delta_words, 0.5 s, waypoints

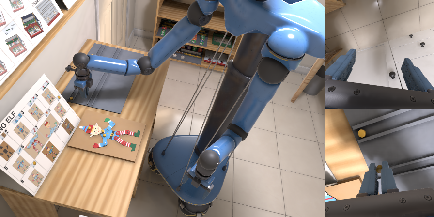R -269 1069 1024, 0 100 0, 30 0 95, 13. L 291 1093 549, -2 100 -2, 77 0 -63, 94. Base. Camera 1120, 10 74 67, 99 -13 0

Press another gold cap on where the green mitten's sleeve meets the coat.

R right 30 up 11 near 37 ccw 8 close 13 L right 0 B500500500
